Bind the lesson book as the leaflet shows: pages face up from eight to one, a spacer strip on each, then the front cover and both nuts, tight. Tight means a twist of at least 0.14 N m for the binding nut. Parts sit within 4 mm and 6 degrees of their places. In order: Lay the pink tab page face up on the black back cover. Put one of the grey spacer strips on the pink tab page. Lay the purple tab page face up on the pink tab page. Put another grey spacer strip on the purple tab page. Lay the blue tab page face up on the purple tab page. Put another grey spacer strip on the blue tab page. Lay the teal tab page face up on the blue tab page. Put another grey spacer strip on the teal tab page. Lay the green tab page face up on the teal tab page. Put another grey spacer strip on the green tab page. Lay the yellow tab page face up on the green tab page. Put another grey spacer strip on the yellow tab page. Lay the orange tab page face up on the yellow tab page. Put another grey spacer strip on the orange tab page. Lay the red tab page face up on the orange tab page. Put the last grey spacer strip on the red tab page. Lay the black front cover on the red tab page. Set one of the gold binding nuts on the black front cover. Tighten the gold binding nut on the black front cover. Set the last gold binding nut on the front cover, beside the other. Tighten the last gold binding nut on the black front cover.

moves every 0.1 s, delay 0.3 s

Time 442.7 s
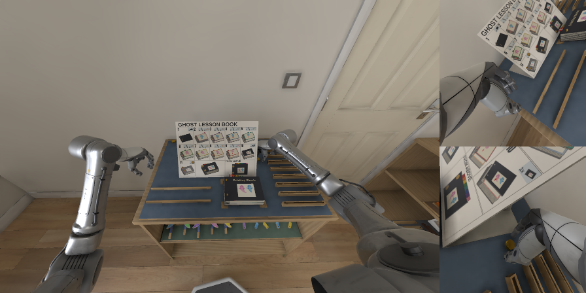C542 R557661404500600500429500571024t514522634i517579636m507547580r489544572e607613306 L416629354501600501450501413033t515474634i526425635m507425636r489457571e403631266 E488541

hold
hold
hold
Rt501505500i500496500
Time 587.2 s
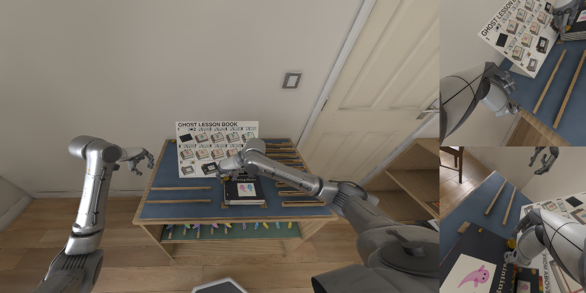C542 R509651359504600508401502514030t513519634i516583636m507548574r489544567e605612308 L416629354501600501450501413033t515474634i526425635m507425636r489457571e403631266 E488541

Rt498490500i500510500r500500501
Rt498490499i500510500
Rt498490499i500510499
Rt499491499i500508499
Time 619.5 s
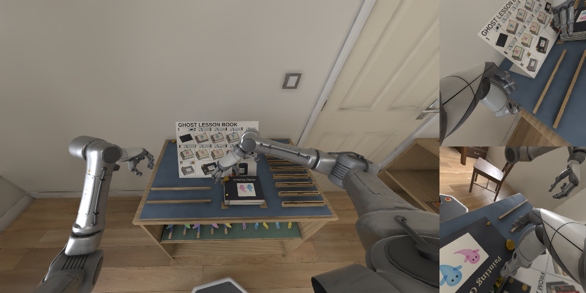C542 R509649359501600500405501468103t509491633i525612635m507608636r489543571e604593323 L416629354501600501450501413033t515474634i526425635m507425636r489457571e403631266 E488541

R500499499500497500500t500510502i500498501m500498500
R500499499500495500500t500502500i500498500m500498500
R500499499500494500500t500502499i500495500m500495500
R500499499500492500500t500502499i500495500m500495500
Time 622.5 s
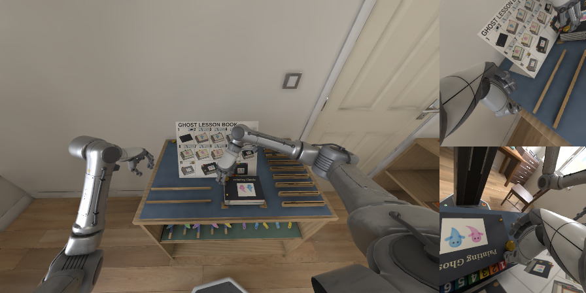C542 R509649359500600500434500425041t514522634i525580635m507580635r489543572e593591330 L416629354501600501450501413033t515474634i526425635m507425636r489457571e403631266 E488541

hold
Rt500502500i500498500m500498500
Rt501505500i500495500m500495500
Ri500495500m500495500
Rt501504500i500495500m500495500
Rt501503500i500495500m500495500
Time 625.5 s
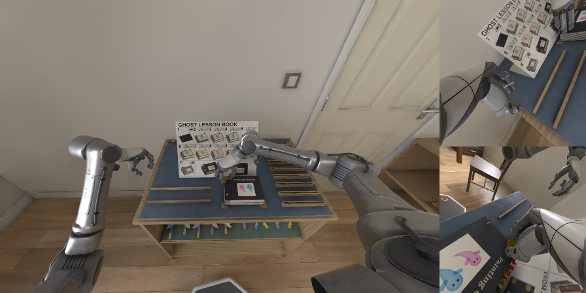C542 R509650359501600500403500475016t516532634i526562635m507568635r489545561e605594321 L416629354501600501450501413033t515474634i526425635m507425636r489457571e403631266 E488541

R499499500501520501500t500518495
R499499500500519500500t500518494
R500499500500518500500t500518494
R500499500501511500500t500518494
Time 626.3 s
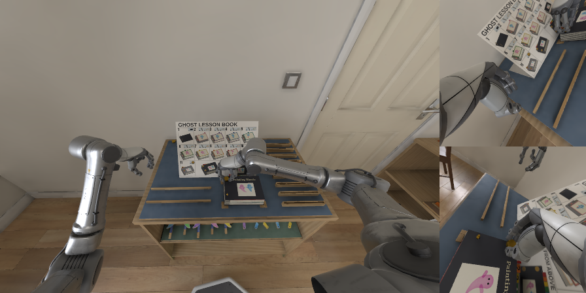C542 R509650358500600500403500526016t516533634i526562635m507568635r489547560e610602313 L416629354501600501450501413033t515474635i526425635m507425636r489457571e403631267 E488541

R500499501500508500500t500518494
R500499501500515500500t500518495
R500499501501519500500t500518494
R500499501501520500500t500518494
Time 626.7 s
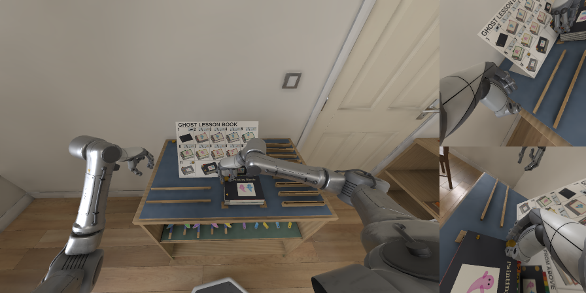C542 R508650358500600500404500527016t516533634i526562635m507568635r489547560e610602313 L416629354501600501450501413033t515474634i526425635m507425636r489457571e403631267 E488541

R500499501501520499500t500519494i499493498
R500499501500519499500t500519494
R500499501500519500500t500519494
R501499501501519500500t500519494
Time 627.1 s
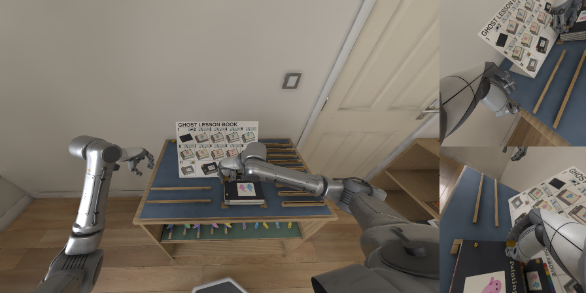C542 R508650359499600500413499549016t516532634i526562635m507568635r489547560e609609308 L416629354501600501450501413033t515474634i526425635m507425636r489457571e403631267 E488541

R500499500501520499500t500519494
R500499500500520499500t500519494
R500499501500520499500t500519494
R501499501500519499500t500519494
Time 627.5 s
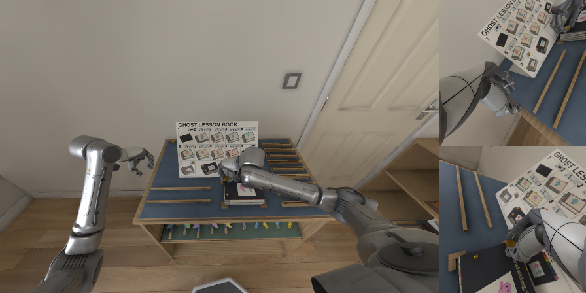C542 R508650359499600500430499571016t516532634i526562635m507568635r489547560e605616304 L416629354501600501450501413033t515474634i526425635m507425636r489457571e403631267 E488541

R501499500500519499500t500519494
R501499500500519499500t500519494i498494498
R500500501500520499500t500519494e480510500
R501500501501520499500t499519494
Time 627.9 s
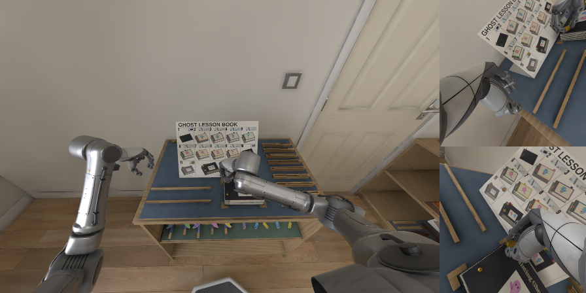C542 R508650359499600500452500588016t516532634i526562635m507567635r489547560e598623302 L416629354501600501450501413033t515474635i526425635m507425636r489457571e403631267 E488541

R501499500501519499500t499519494
R501499500500519499500t500520494
R501500500499519499500t499519494
R501499500500520499500t499519494
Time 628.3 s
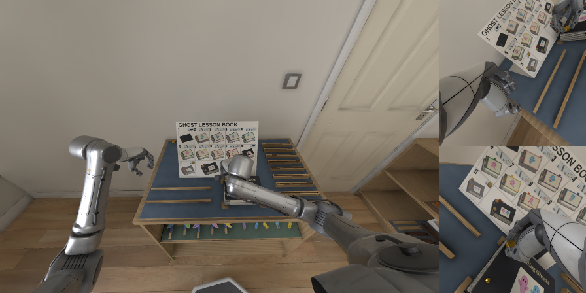C542 R508650359499600500475500597016t515532634i526562635m507567635r489547560e591628300 L416629354501600501450501413033t515474634i526425635m507425636r489457571e403631267 E488541

R501499500500520499500t499520494i499495498
R501499500500519499500t499520494
R501499500500519499500t499520493e477504503
R501499500500519499500t499520494
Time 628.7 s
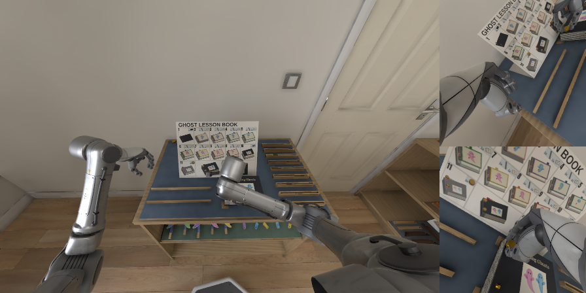C542 R508650359499600500506500600016t516532634i526562635m507567635r489547560e581632299 L416629354501600501450501413033t515474634i526425635m507425636r489457571e403631266 E488541

R500498501500519500500t499520494e469508495
R500498501500519500500t499519494e442522469
R501499500500519500500t499520494i499496499e432523460
R502501498500518499500t499521493e439514467
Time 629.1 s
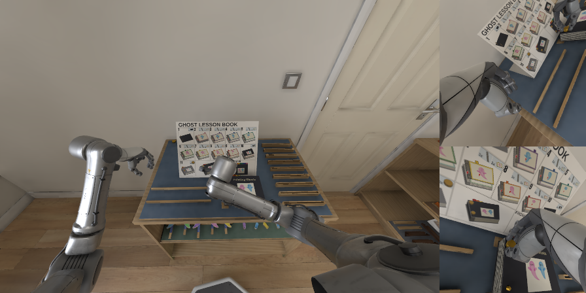C542 R508650359500600500533500594016t516532634i526562635m507567635r489547560e572635299 L416629354501600501450501413033t515474634i526425635m507425636r489457571e403631267 E488541

R501500499500512499500t499520493
Rt499519493m499489495e485501495
Rt499518494
R502500499t499519494
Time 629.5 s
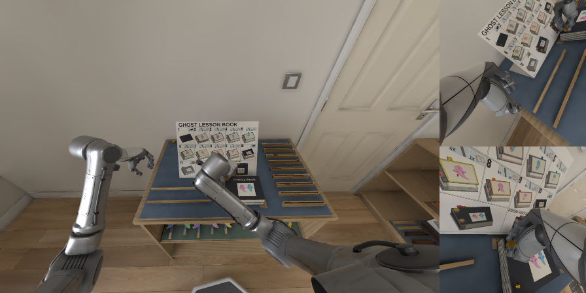C542 R508650360499600500554501584016t516532634i525561635m507567635r489547560e549642286 L416629354501600501450501413033t515474634i526425635m507425636r489457571e403631267 E488541

Rt498519494
R501499499t498519494
Rt498519494
R502498499t498519494
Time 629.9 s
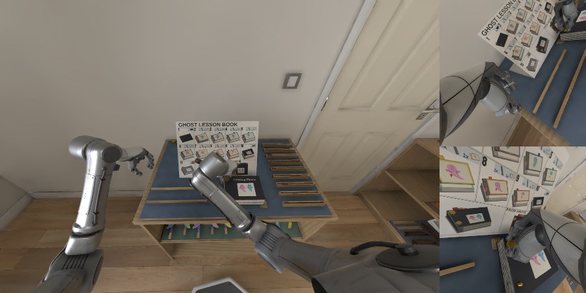C542 R508650360499600500560500580015t516533634i526561635m507568635r489547560e545643285 L416629354501600501450501413033t515474634i526425635m507425636r489457571e403631267 E488541

Rt498519494
R501499499t498519494
Rt498519494
R501499499t498519494
Rt498518494
Rt498519494
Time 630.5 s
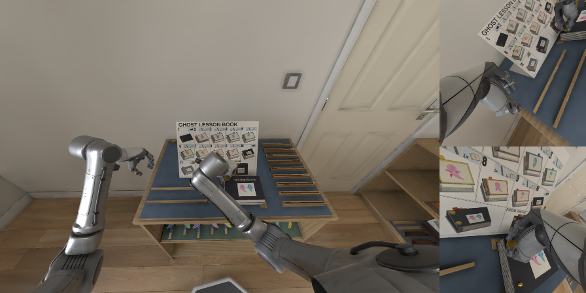C542 R508650359500600500560500580015t516533634i526562635m507568635r489547560e545643285 L416629354501600501450501413033t515474635i526425635m507425636r489457571e403631266 E488541

Rt498519494
Rt498517495i499497499m500490496
Rt499508498i500498499m500495498
Rt500499500i501500500m499500500
Ri500501500m500501500
hold
Rt500500499i499501500m500501500
Rt500499500i500502500m500502500
Rt499495500i500507500m500506500r500499502
Rt499493500i500514500m500507500r500498505
Rt499495500i500510500m500504500r500499506
Rt500499500r500499506
Rr500499505
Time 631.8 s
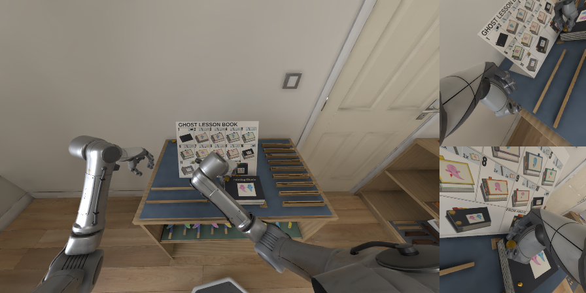C542 R508650359500600500560500580021t515530634i526565635m507571635r489547560e545642285 L416629354501600501450501413033t515474634i526425635m507425636r489457571e403631266 E488541

Rr500498504
R503500498500494500500
R505500497500486500500
R505500497500473500500r500500501
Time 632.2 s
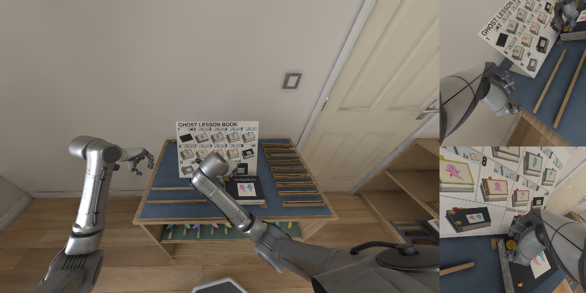C542 R508650359500600500560500580035t514525634i526576635m507576635r489545568e545642285 L416629354501600501450501413033t515474635i526425635m507425636r489457571e403631267 E488541

R503500498501460500500e550501501
R502500499501451500500e564495507
R502499499500448500500
R502499499499448501500
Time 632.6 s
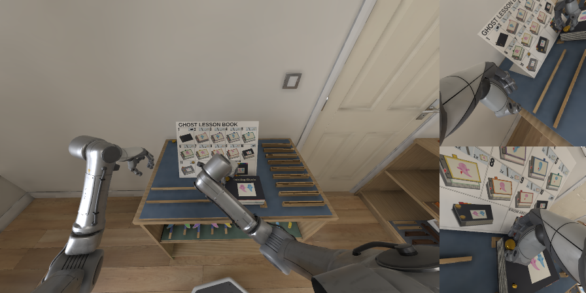C542 R509650359500600500549500587034t514525634i526576635m507576635r489543571e552644284 L416629354501600501450501413033t515474634i526425635m507425636r489457571e403631266 E488541

R501499499499448501500
R501498499500448501500
R501498499500448502500
R501498499499448502500
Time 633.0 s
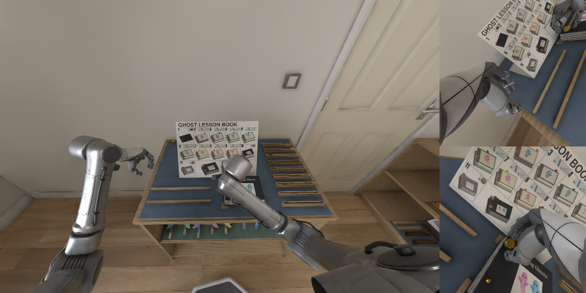C542 R509651359502600500475500597034t514525634i526576635m507576635r489543571e576640287 L416629354501600501450501413033t515474634i526425635m507425636r489457571e403631266 E488541

R502498500499449502500
R501498500499449501500
R501498500499448501500e507462539
R500497500499448501500
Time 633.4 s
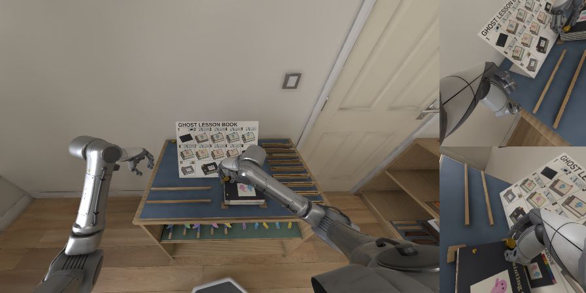C542 R509651359502600501416501555034t514525634i526576635m507576635r489543571e595628296 L416629354501600501450501413033t515474634i526425635m507425636r489457571e403631266 E488541

R500497500499448501500
R500497500499448501500
R500498500498449500500
R499498499499463500500
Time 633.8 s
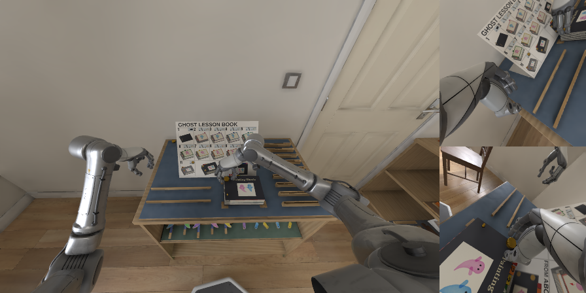C542 R510651359502600501400502494034t514525634i526576635m507576635r489543571e600613311 L416629354501600501450501413033t515474634i526425635m507425636r489457571e403631266 E488541

R499498500499482500500e485489514
R500498499
Rt500499500
Rt500503500i500497500m500496500
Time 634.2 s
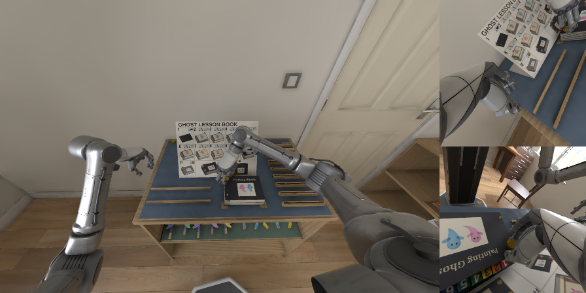C542 R509650360500600501431501427034t514525634i526576635m507576635r489543571e590603324 L416629354501600501450501413033t515474634i526425635m507425636r489457571e403631266 E488541

Ri500496500
Rt501503500i500496500m500495500
Rt500503500i500496500m500495500
Ri500496500m500495500
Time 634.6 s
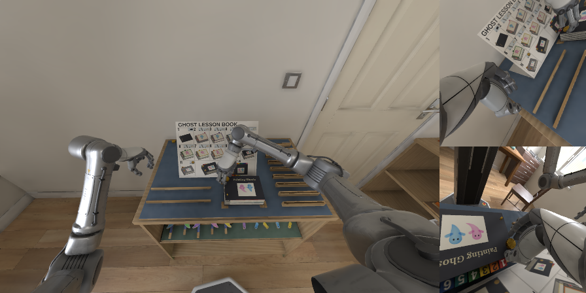C542 R509650360500600500435500424034t514525634i526576635m507576635r489543571e589602325 L416629354501600501450501413033t515474635i526425635m507425636r489457571e403631266 E488541

Rt500503500i500496500m500495500
Rt500503501i500496500m500501500
Rt500503500i499500500
Rt501504500i500501500
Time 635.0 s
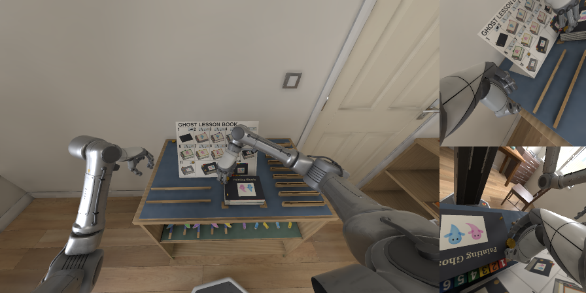C542 R509650360500600500434500424024t515529634i526570635m507570635r489543571e589602325 L416629354501600501450501413033t515474634i526425635m507425636r489457571e403631266 E488541

Rt500504499i500496499m500496499
Rt501509498i499492498m500493498r500500497
Rt501510497i499492498m500492498
Rt501512497i499492498r500500497
Rt501513496m500493497r500500497
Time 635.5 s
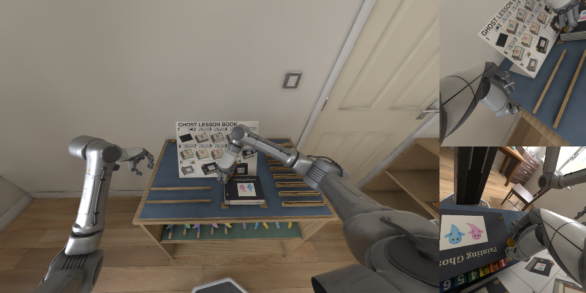C542 R509650360500600500434500424020t516533634i526569636m507570635r489543571e589602325 L416629354501600501450501413033t515474634i526425635m507425636r489457571e403631266 E488541

Rt501513496r500500497
Rt501513496i498492498r500500497
Rt501514496i498492497r500501497
R500499499500508500500t501514496i498491497r500501497
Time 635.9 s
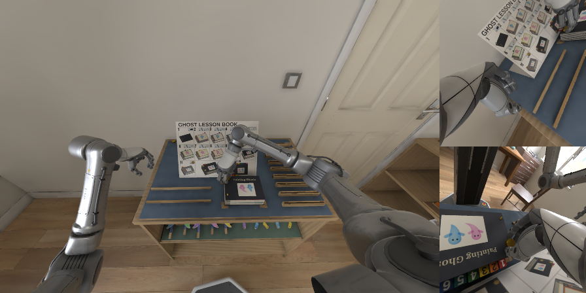C542 R509650360500600500434500424018t516533634i526567635m507568636r489543568e589602325 L416629354501600501450501413033t515474634i526425635m507425636r489457571e403631266 E488541

R500499499500520500500t501514495m499492497r500501497
R501499499501528500500t501515495
R501499499501529500500t501515495r500501498
R500499499500529500500t501517495i498490497m500492497
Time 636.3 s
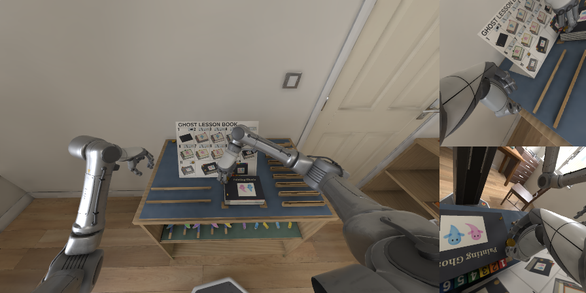C542 R509650360500600500432500427018t516534634i526567635m507568635r489544563e590602325 L416629354501600501450501413033t515474634i526425635m507425636r489457571e403631266 E488541

R500499500500530501500t501518495m500491497r500502499
R500499500501530501500t501518495
R501499499501529500500t501518494
R500499499501529500500t500517494
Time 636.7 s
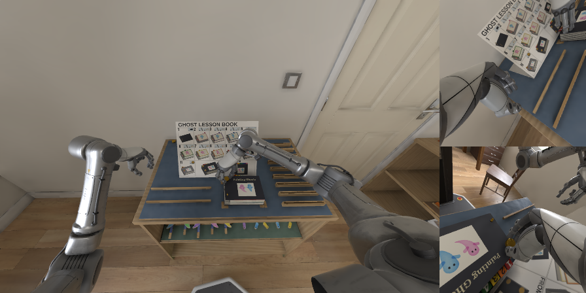C542 R509650360501600500409501459017t516534634i526567635m506568635r489545561e597606318 L416629354501600501450501413033t515474634i526425635m507425636r489457571e403631266 E488541

R500499500500529501500t500517494i498489496m500491496
R500499500500530501500t500517494
R500499500501530500500t500517494
R501499500501529499500t500518495e490524480
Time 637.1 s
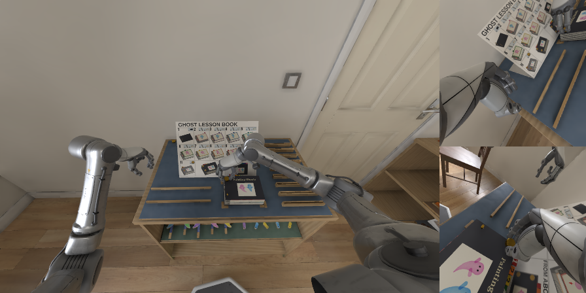C542 R509650359501600500400501500017t516534634i526567635m506568635r489547560e603612310 L416629354501600501450501413033t515474634i526425635m507425636r489457571e403631267 E488541

R501499500501529500500t500518495i498490497m500492497
R501499500501529500500t500518495
R501499500501529500500t500518494
R500499500500529499500t500518494
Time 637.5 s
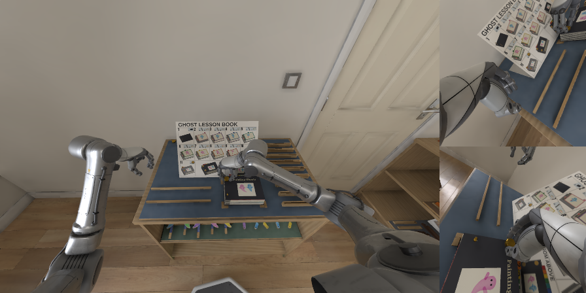C542 R509650359500600500409500541017t516534634i526567635m507567635r489547560e602620302 L416629354501600501450501413033t515474634i526425635m507425636r489457571e403631267 E488541

R500500500500530499500t500518494
R500500500501530499500t500518494
R501499499501529499500t500518494
R501499500500529499500t500519494
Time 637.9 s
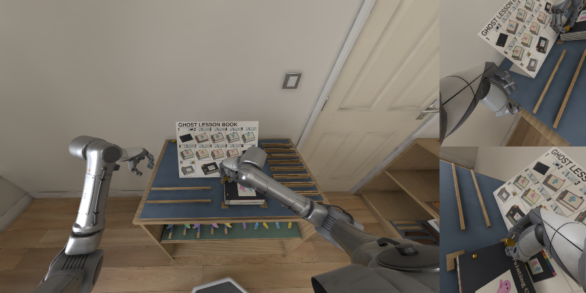C542 R509650359499600500429499571017t516534634i526567635m507567635r489547560e595630295 L416629354501600501450501413033t515474634i526425635m507425636r489457571e403631267 E488541

R501500500500529499500t500518494
R501499500500529499500t500519494m499493497
R501500500500529499500t500519494
R501500500500529499500t500519494
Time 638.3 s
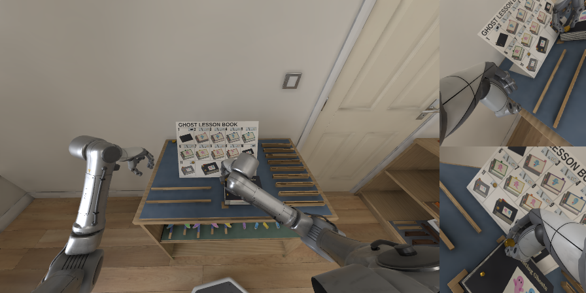C542 R509650359499600500469500595017t516533634i526567635m507567635r489547560e583637290 L416629355501600501450501413033t515474634i526425635m507425636r489457571e403631267 E488541

R501500499500529499500t500519494
R501500500500529499500t500519494e466502502
R501500500500529499500t500519494
R501499499500521499500t500519494m500494498
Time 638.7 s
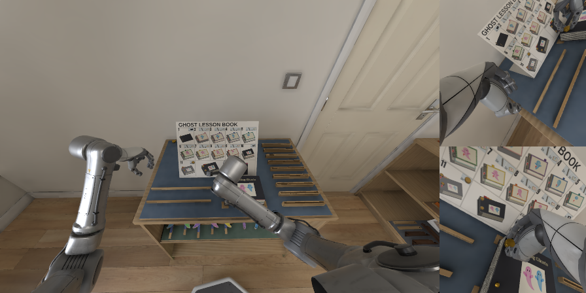C542 R509650359499600500511500599017t516533634i526566635m506566635r489547560e569641288 L416629355501600501450501413033t515474634i526425635m507425636r489457571e403631267 E488541

R501499499500510499500t500519494
Rt500519494
Rt500519494
Rt500517494i498492497m500495497
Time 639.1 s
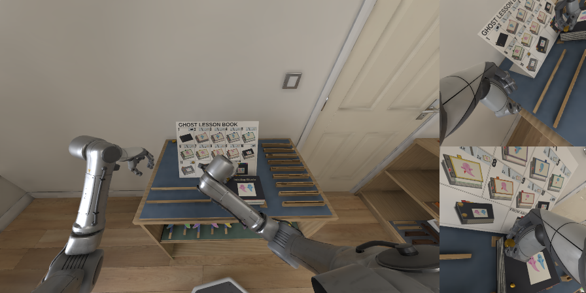C542 R509650359499600500547500588017t516533634i526566635m506566635r489547560e556642287 L416629354501600501450501413033t515474634i526425635m507425636r489457571e403631267 E488541

Rt500508498i499496499m500498499
Rt500499500i501500500m500500501
Ri500501500m500501500
hold
Rt500500499i499501500m500501500
Rt500499500i500502500m500502500
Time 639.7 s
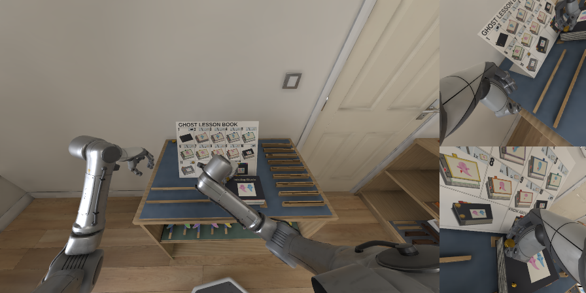C542 R509650359500600500549500587019t515531634i527567635m506567636r489547560e555642287 L416629354501600501450501413033t515474634i526425635m507425636r489457571e403631267 E488541

Rt499495500i500507500m500506500r500499502
Rt499493500i500508500m500507500r500498505
Rt499496500i500505500m500506500r500499506
Rt500499500r500499506
Rr500499505
Rr500498504
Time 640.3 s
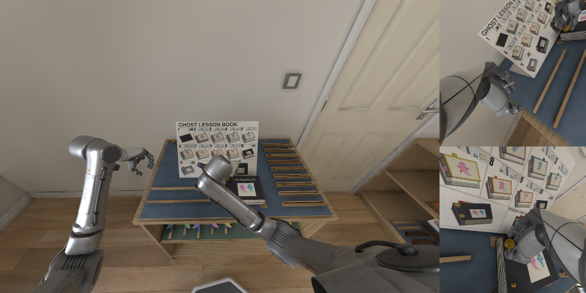C542 R509650359500600500549500587031t515526634i526574635m506573635r489546563e555642287 L416629354501600501450501413033t515474634i526425635m507425636r489457571e403631266 E488541

R500500499500494500500m501500500
R500500499500486500500
R501500500500472500500r500500501e534498502
R501500500500457501500
